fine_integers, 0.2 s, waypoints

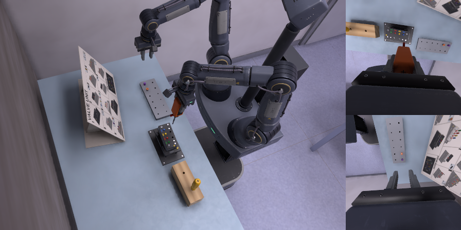R 383 -337 290, 0 0 -100, 100 -1 0, 29. L 360 -29 307, 4 0 -100, 3 -100 0, 42. Base. Camera 773 490 1349, -30 -40 -86, -90 42 12
38278,-33716,28955,-22364,-22047,-46,2934,36014,-2882,30661,31362,463,651,4190,0,0,0

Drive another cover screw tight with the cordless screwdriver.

38299,-33738,28942,-22370,-22052,-37,2934,35626,-2719,30002,31389,483,678,3216,-12,3,4
